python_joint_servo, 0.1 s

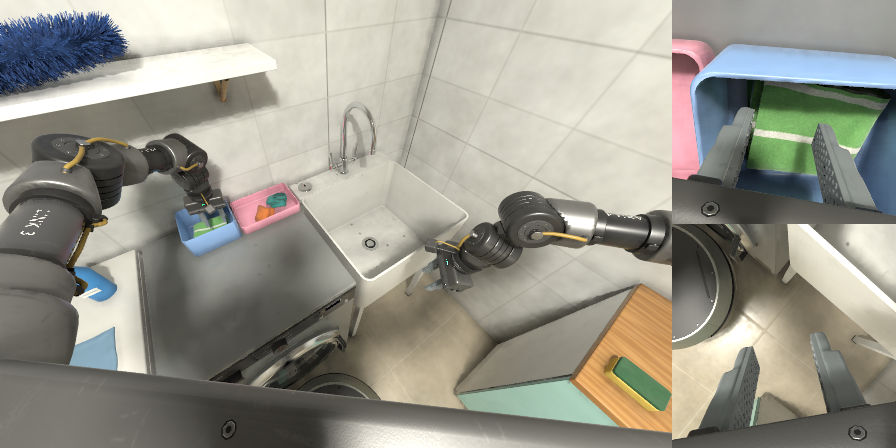R joints 82 49 -101 124 -61 -14 69, 432 -224 436, 10 28 -95, 99 1 11, 40. L joints 89 35 -125 51 -61 17 -38, 616 486 396, 0 6 -100, -50 86 5, 45. Torso joints 865. Base. Head 5 50. Camera 127 7 1007, 64 6 -77, 9 -100 0
right.servo_j([1.436, 0.847, -1.760, 2.159, -1.065, -0.246, 1.202])
right.gripper.move(0.040)
left.servo_j([1.547, 0.612, -2.187, 0.891, -1.064, 0.301, -0.667])
left.gripper.move(0.045)
torso.move(0.865)
base.move(0.000, 0.000, 0.000)
head.move(0.089, 0.871)

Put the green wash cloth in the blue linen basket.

left.servo_j([1.509, 0.602, -2.186, 0.861, -1.036, 0.301, -0.670])
base.move(0.000, 0.000, -0.001)
